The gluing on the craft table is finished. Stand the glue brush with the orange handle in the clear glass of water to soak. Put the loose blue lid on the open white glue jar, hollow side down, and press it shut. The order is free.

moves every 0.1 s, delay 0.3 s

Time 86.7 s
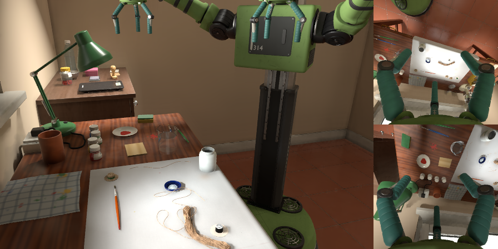C522 R459519497500600500586500449102e470480563 L553520437500600500586500449102e621475445

hold
R500502500 L500502500
R500506500e500506500 L500506500e500506500
R500514500e500514500 L500514500e500514500
R500522500e500522500 L500522500e500522500
R500530500e499528501 L500530500e500528499
R500533500e499531501 L500533500e501530499
R500534500e499532501 L500534500e501531499
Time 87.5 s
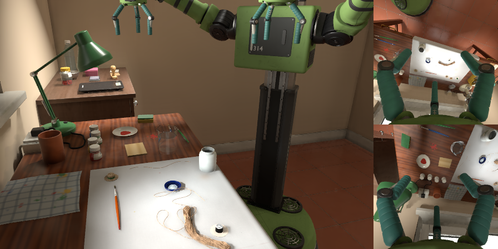C522 R459522497500600500586500449102e470483563 L553522437500600500586500449102e621478445

R500532500e499531500 L500532500e500531499
R500531500e500530500 L500531500e500530499
R500529500e500529500 L500529500e500529500
R500529500e500529500 L500529500e500529500
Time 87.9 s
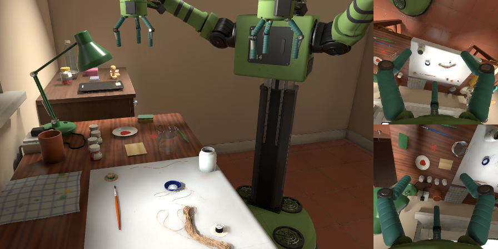C522 R459532497500600500586500449102e470492564 L553532437500600500586500449102e621487444

R500528500e500529500 L500529500e500529500
R500528500e500529500 L500528500e500529500
R500528500e500529500 L500528500e500529500
R500529500e500529500 L500528500e500529500
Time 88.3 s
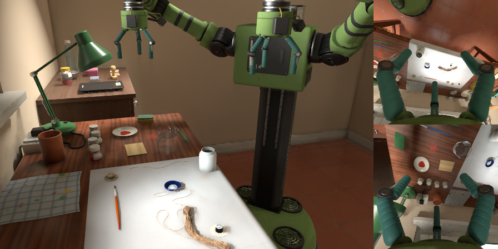C522 R459541497500600500586500449102e470501564 L553541437500600500586500449102e621496444

R500528500e500528500 L500528500e500529500
R500529500e500528500 L500529500e500529500
R500528500e500528500 L500528500e500528500
R500525500e501526499 L500525500e499526501
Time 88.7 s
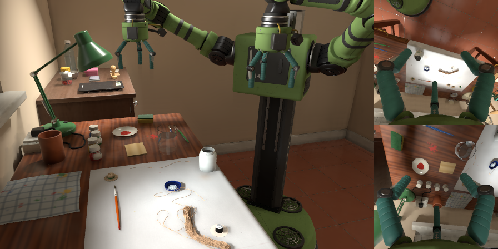C522 R459548497500600500586500449102e470508564 L553549437500600500586500449102e621503444

R500518500e502522499 L500518500e499522502
hold
hold
hold
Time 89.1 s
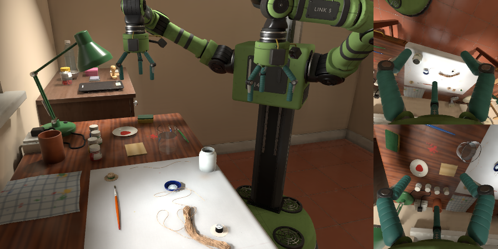C522 R459558497500600500586500449102e470518564 L553558437500600500586500449102e621513444

hold
hold
R503505493500505500488
R507508485500510500479
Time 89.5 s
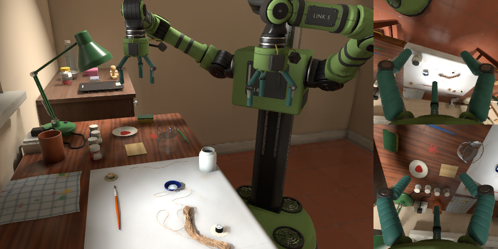C522 R459559497500600500586500449102e470520563 L553560437500600500586500449102e621515445

R511513475499516500500
R515515468499521499489
R517518463499524499500
R518518462499526499490
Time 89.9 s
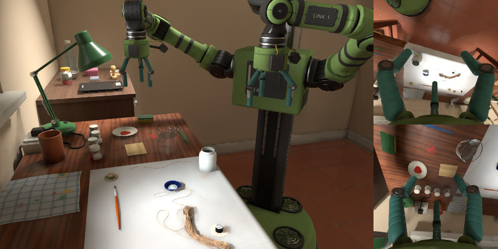C522 R460561494500600500583500445080e470519562 L553560437500600500586500449102e621515445

R518519461499526499500
R518519461498526499500
R518519460498526499500e505505467
R518519460498527500500e505507467
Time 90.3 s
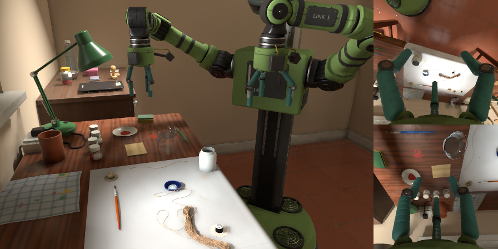C522 R465566482501600499564499423062e472518552 L553560437500600500586500449102e621515445

R518519460498527500500
R518519461498527500500
R518519461498526499500
R518519461498526499500
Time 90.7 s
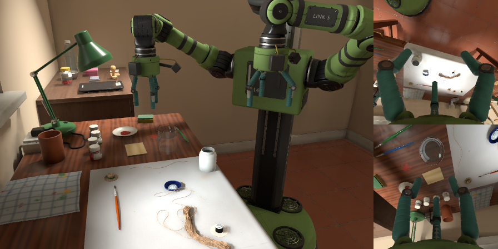C522 R470571471501600498544498410062e473519544 L553560437500600500586500449102e621515445

R518520460498526499500
R518520460499526499500
R518520461499526500500
R518519461498526500500
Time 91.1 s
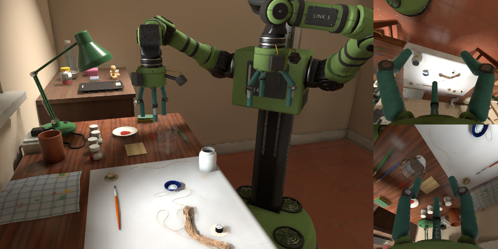C522 R476578458501600496514496401062e478521530 L553560437500600500586500449102e621515445

R518519461498526500500
R518518461498526499500
R518519460498526499500
R518519460498527499500
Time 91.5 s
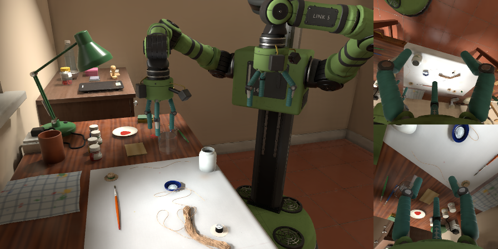C522 R481584446500600495486495401062e483523519 L553560437500600500586500449102e621515445

R519519460498527500500
R518518461498526500500
R516516466499523500500
R513514471499519500500
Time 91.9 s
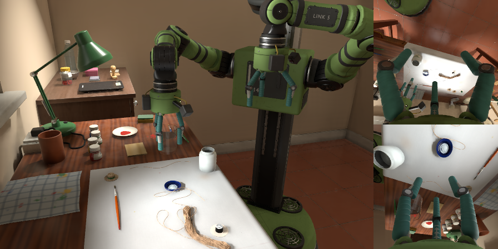C522 R486589434499600494459494409062e492529507 L553560437500600500586500449102e621515445

R509510481499513500500
hold
hold
hold
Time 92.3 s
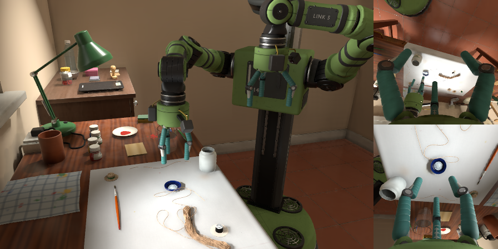C522 R491594424498600493440493420062e502537497 L553560437500600500586500449102e621515445

hold
hold
R501512497501500500508
R501525494502500501500
R501539493
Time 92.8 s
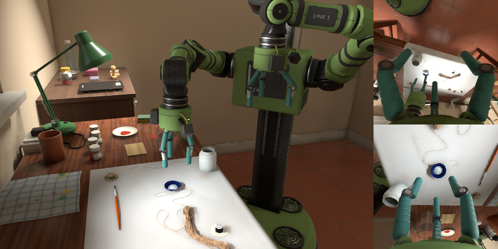C522 R491595423497600493438493422062e503538497 L553560437500600500586500449102e621515445

R500546493502500501500
R500540495501500501500
R500529497
R499517499
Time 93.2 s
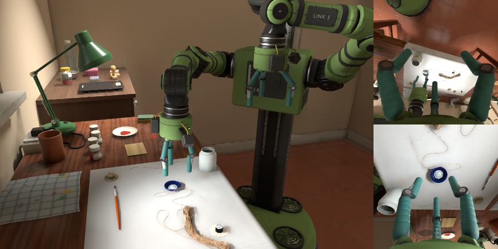C522 R491604421497600495438494422062e506545493 L553560437500600500586500449102e621515445

R500510500
R502505503501500500500
R505502507502500499500
R510500512503500498500
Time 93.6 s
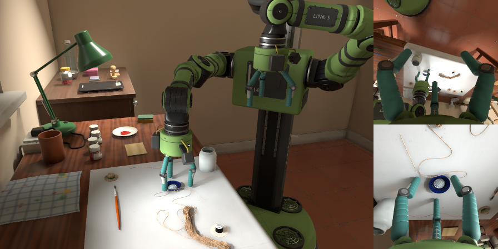C522 R491611421496600495438494422070e507550492 L553560437500600500586500449102e621515445

R512499515503500497500
R513499516503500497500
R510498513503500497494
R505498506
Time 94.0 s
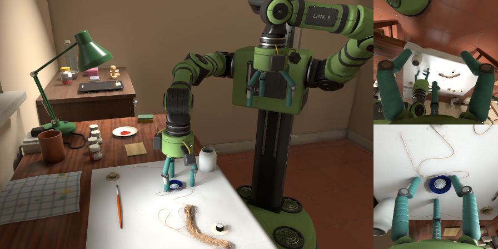C522 R494612423497600497438496422070e504547494 L553560437500600500586500449102e621515445

R499499498501500499486
R496500494
R495501494
hold
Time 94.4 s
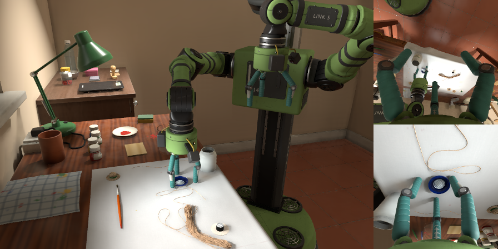C522 R496611426500600500438500422056e502545495 L553560437500600500586500449102e621515445

R498500498
hold
R500500499500500500474
hold
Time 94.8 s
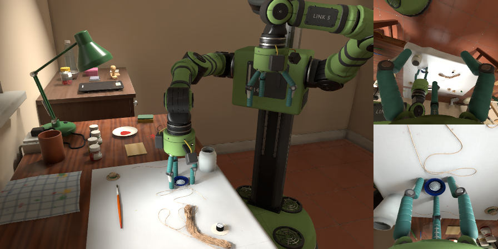C522 R494611425500600500438500422056e504547494 L553560437500600500586500449102e621515445

R500500500
hold
hold
hold
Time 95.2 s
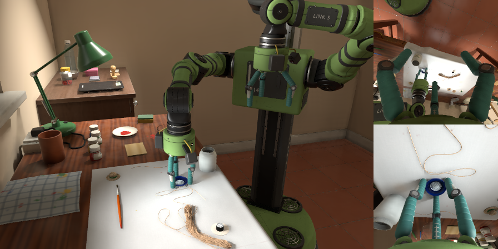C522 R494611424500600500438500422043e505548493 L553560437500600500586500449102e621515445

R499487500
R500473501500500499500 L499501500500500501496
R501459502498500493500 L497502500502500505500
R503453505496500487500 L495503501503500509494
R504451509494500481500 L491504502505499515500
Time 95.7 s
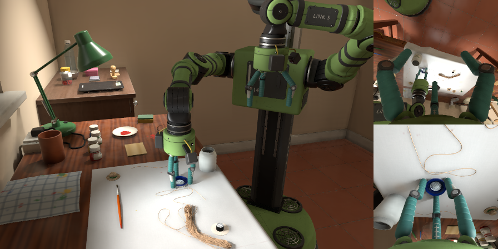C522 R494610425500600500438500422043e505546494 L553560437500600500586500449102e621515445

R505452512493500477500 L488505502507499520497
R506457515493500475500 L485506502508499524500
R506465517493500475500 L485506502509499526496
R506474516493500475500 L485506502509499526500
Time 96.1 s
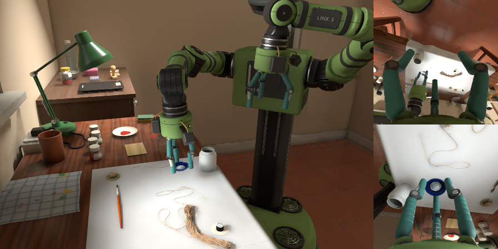C522 R495596426513599496438504422043e498539498 L551561437490599503586510450092e626518443

R505481514492500475500 L485506502509499526497e532526491
R505484512492500475500 L485505502509500526500e531527493
R505487511492500475500 L485505502509500526496e530528494
R505487512492500475500 L485505502509500526500
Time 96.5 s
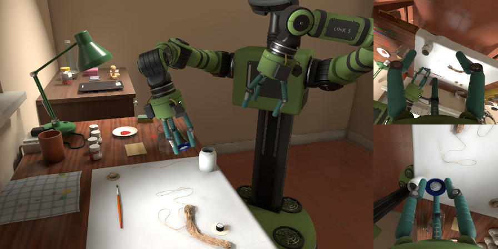C522 R497586430534593489440513421043e490537505 L547563438468594511581533452086e633523440

R505487512492500475500 L486505502509499526496
R504487513492500475500 L486505503509499526500
R504487514492500475500 L486504503509499526497
R504487515492500475500 L486503502509499526500
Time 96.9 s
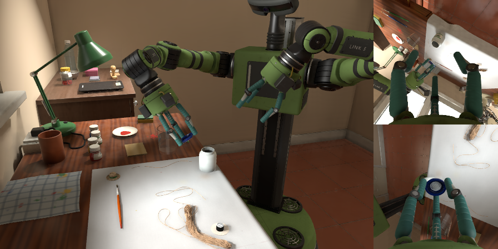C522 R499581434560578481445522419043e479541514 L542565439441578520567561457077e644534437

R504487516492500475500 L486503502509499526496
R504487516492500475500e483521522 L486503502509499526500
R504487516493499476500e487519521 L487503503509499526497
R504487516493499476500 L487502502509499526500
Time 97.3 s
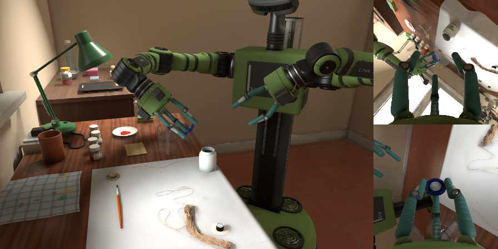C522 R500577438578558475451529417043e473548522 L537566440423558526548580465069e650545436

R504487516493500476500 L486502502509499525500
R503486516492500475500 L479503503509499525500
R502487516492500475500 L471504506508499523500
R501488515493500478500 L463504509507499520500
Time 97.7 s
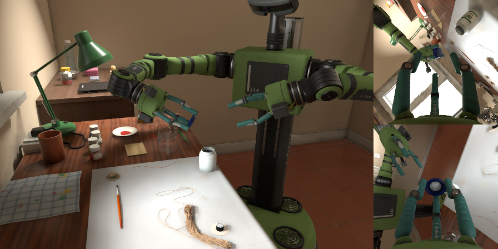C522 R501573443589534471460533415043e469554528 L533567441410532530524593474064e653558436

R501490512494500482500 L461503510506499516497
R501493508496500488500 L470502508
L482501505502499506500
hold
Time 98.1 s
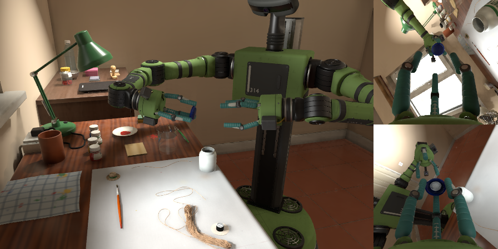C522 R502569448595509469468535412043e466561534 L524568443405508531502598482064e646573436

hold
L500500500
hold
hold
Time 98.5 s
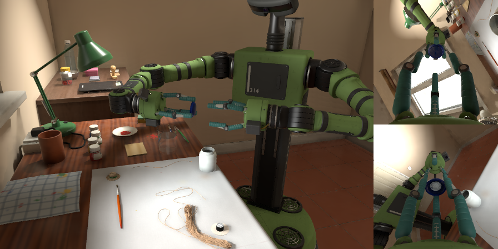C522 R502568449595500469471535411043e466563535 L518568444405500531495599484062e641577436

hold
L493500502
L485500505
L475500508
L469500510
L471500509
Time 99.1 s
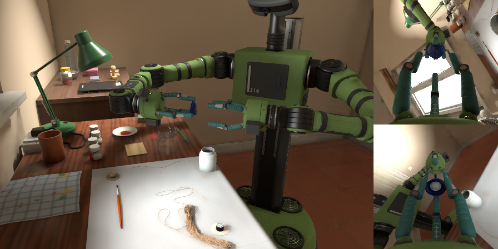C522 R503568449595501469471535411043e466563535 L517568445405500530495599484061e640577436

L477500508
L485500505
hold
L496500501
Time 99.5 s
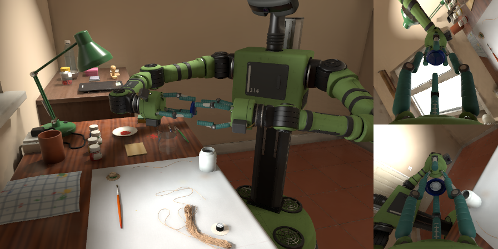C522 R502568449595500469471535411043e466563535 L509568447405500531495599484061e634577435

hold
hold
L500500500500500500468
L500500500
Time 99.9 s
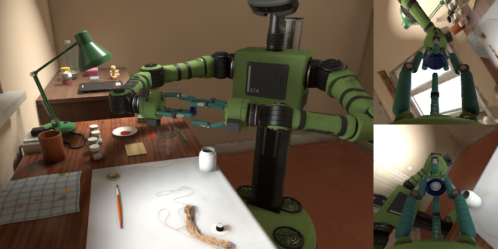C522 R502568449595501469471535411043e466563535 L506568448405500530495599484062e630576434

hold
hold
hold
hold
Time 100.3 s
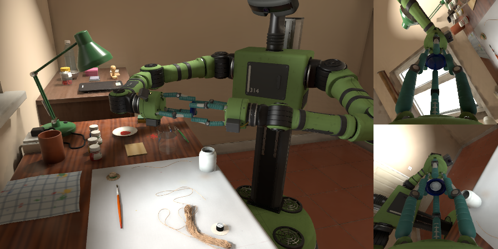C522 R502568449595500469471535411043e466563535 L506568448405500531495599484044e630576434

R500500500500500500518
hold
hold
hold
R493500502 L506501498
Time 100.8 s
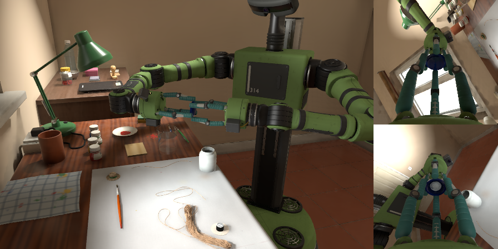C522 R502568449595500469471535411046e466563535 L506568448405500531495599484044e630576434

R480500506 L518502494
R471501508502503500500 L524503493499500496500
R468502507505508502500 L521503494497501489500
R472502505509514504497 L513504497495501483500
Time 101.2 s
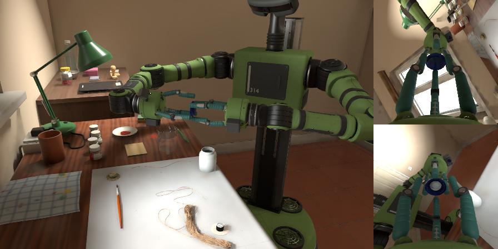C522 R502568450595500469471535411061e466563535 L507568448405500530495599484044e631576434

R476502504512518505500 L506504498493501478500
R478503502514520506496 L504505498492500476500
R480504501514521506500 L503505497492499475500e493429499
R481504500514522507500 L503505497492499475500
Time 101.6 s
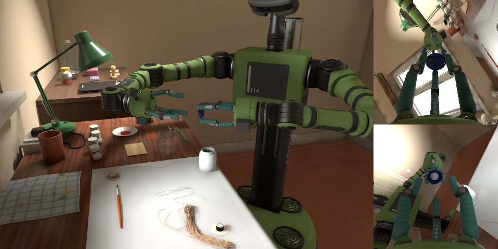C522 R493569452592504461463539416058e464561541 L513569447406511531505598481044e636566433

R481504500514522506500 L502505497492499475500
R480504501514522506496 L502505497492499475500
R480503501514522506500e498481529 L502505498492500475500
R480503501514522507500 L501505497492500475500
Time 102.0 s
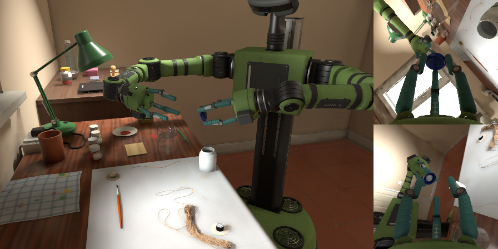C522 R487570452581517444443548433056e461557552 L513571446412537529529592473044e633546433

R480503501514522507500 L501504498492500475500
R480504501514522507496 L501505498491499475500
R480504501514522506500 L501504499491499476500
R480503501514522506500 L501505499492500476500e464470518
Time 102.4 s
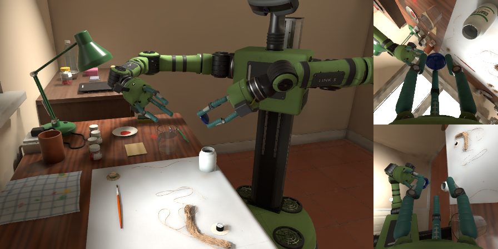C522 R481571452564532430427552456052e461551561 L514572445424560525552579466044e626533436

R480503501514522506500 L501504499492500476500e462474519
R480503502515522507496 L501504499492500475500e459477521
R480503502515522507500 L502504499492500475500
R480503502515522507500 L502504499492500475500
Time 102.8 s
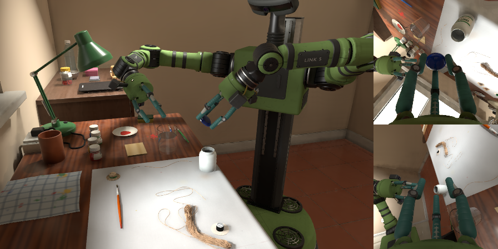C522 R475572452547545424417552478048e461547564 L514574445440578519568562461044e618526439

R480504502514522506500 L502504499492500476500
R480504502514522506496 L502504499492500476500
R479503503514523506500e506478490 L502505499492500476500
R480503503514521506500e505482488 L502508499492500477500
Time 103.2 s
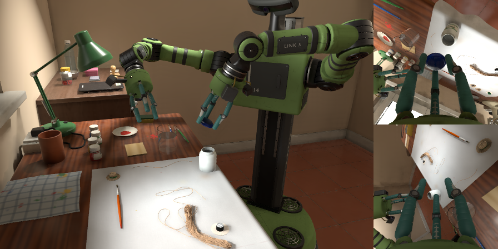C522 R469573453524561424412546509044e463539566 L515575445465593512582536456044e602519447

R483502503512519506500 L501515500493500480500
R487501502509514504500 L500517500495500485500
R492500501505509503500 L500514500
hold
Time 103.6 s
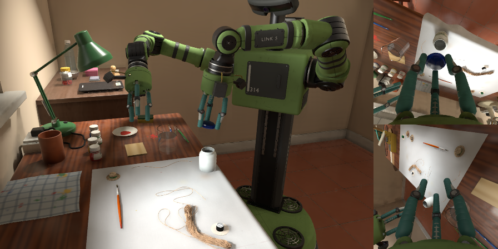C522 R463575454503573431414537535040e465533563 L515577444489599504588511454044e589520454

L500503500499500498500
hold
hold
L500500500
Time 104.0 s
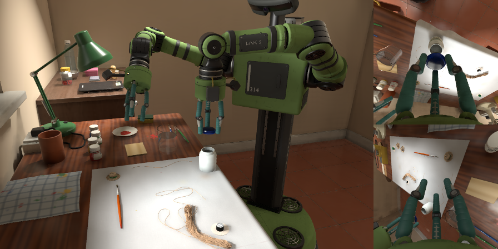C522 R460575454494576436417532546040e465531561 L515581444499600500589501454044e584522456

L500505500
L500513500
L500526500e500507496
L500537499e499511494
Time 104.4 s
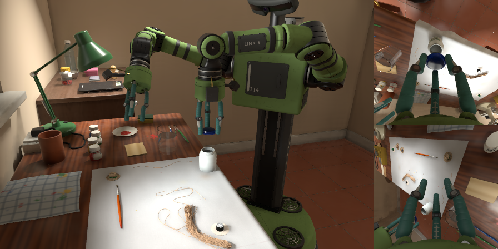C522 R460575454494576436417532546040e465531561 L515581444500600500589500454044e584522457

L500539499
L500532500
L500522500
L500513500
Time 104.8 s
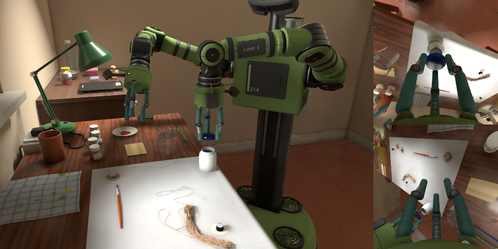C522 R460575454494576436417532546040e465531561 L515589444500600500589500454044e583525455

L500507500
hold
hold
hold
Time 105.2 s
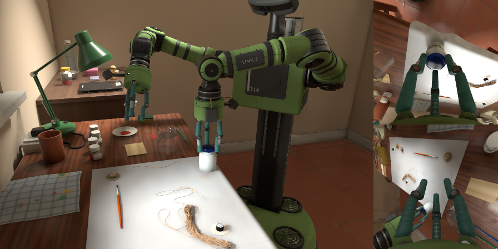C522 R460575454494576436417532546040e465531561 L515596444500600500589500454044e583527454

L500507500
L500510500
L500512500
L500514500
hold
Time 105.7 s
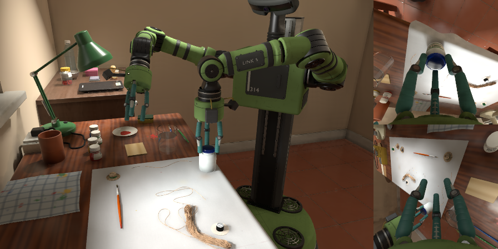C522 R460575455494576436417532546040e465531561 L515596444500600500589500454044e583527454

hold
hold
L500507500
L500502500
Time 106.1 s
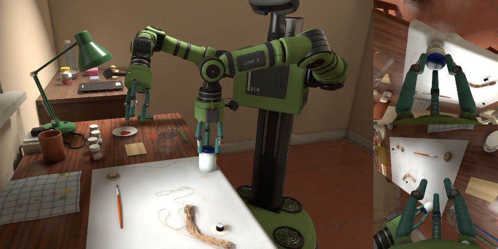C522 R461574455494576436417532546040e465531561 L515596444499600499589501454044e584528454

L500501500
L500501500501500499512
hold
hold
hold
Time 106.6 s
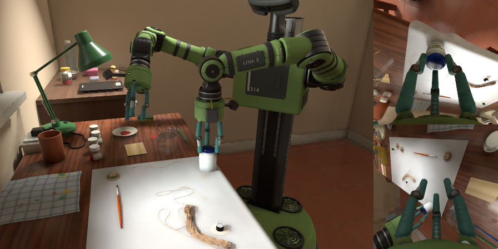C522 R460575455494576436417532546040e465531561 L515596444500600500589500454044e584528454

L500497500
L500491500
L500484500
L500485500
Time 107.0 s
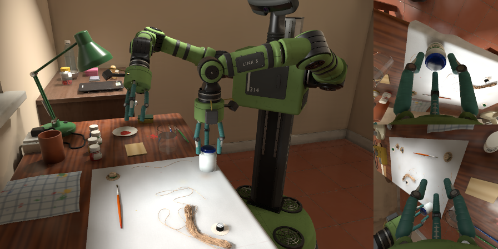C522 R460575454494576436417532546040e465531561 L515596444500600500589500454056e584528454

L500489501
hold
hold
hold
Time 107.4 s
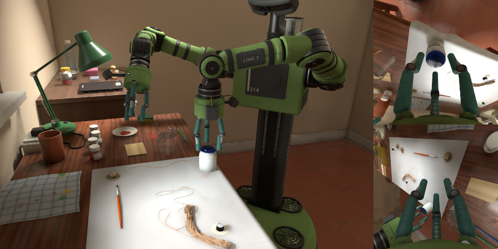C522 R460575454494576436417532546040e465531561 L515592444500600500589500454056e584526454

L500500500500500500466
hold
hold
hold
